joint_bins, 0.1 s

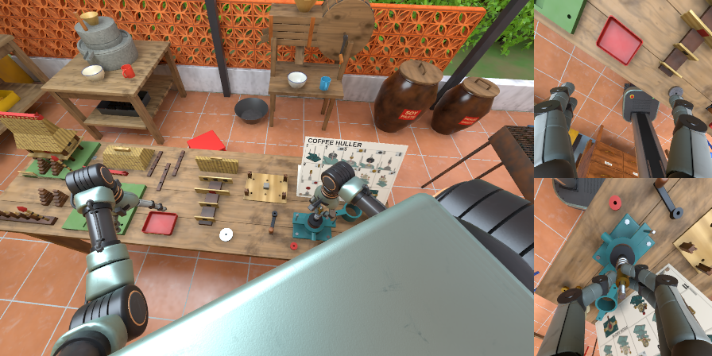R joints -20 30 112 28 -89 -3, 319 -353 945, 0 0 -100, 97 23 0, 7, tips 0 -16 145, 12 5 145, -12 11 147. L joints 24 0 79 0 -103 90, 545 237 1011, 0 0 -100, 0 -100 0, 126, tips 0 75 145, 12 -74 147, -12 -74 147. Torso joints 933. Base. Head -26 57. Camera 116 -31 1680, 48 -23 -84, -44 -90 0

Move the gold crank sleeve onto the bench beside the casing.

127 135 136 134 124 135 0 128 128 128 128 128 128 128 128 128 128 128 128 128 128 128 255 128 128 128 128 128 128 128 128 128 128 128 128 128 128 128
